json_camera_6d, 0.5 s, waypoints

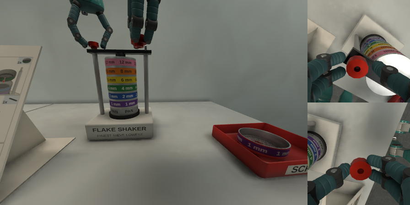R -28 -125 197, 0 97 24, 39 22 -89, 21, tips 0 -19 145, 12 19 146, -12 20 146. L -194 -193 335, 2 96 27, 81 -18 56, 36, tips 0 27 145, 12 -26 146, -12 -26 146. Base. Head -16 14. Camera 199, 0 -97 -25
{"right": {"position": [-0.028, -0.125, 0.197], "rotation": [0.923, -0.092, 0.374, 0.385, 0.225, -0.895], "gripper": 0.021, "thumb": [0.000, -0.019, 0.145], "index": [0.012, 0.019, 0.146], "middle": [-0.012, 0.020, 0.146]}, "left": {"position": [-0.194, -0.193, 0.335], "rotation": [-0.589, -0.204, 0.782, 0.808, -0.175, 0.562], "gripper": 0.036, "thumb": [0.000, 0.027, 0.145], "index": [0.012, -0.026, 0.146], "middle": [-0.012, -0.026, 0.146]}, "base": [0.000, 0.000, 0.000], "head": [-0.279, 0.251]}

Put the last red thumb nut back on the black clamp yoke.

{"right": {"position": [-0.024, -0.209, 0.259], "rotation": [0.814, -0.144, 0.563, 0.581, 0.204, -0.788], "gripper": 0.007, "thumb": [0.000, -0.007, 0.141], "index": [0.012, 0.010, 0.143], "middle": [-0.012, 0.009, 0.143]}, "left": {"position": [-0.194, -0.193, 0.335], "rotation": [-0.588, -0.204, 0.782, 0.808, -0.175, 0.562], "gripper": 0.036, "thumb": [0.000, 0.027, 0.145], "index": [0.012, -0.026, 0.146], "middle": [-0.012, -0.026, 0.146]}, "base": [0.000, 0.000, 0.000], "head": [-0.277, 0.251]}
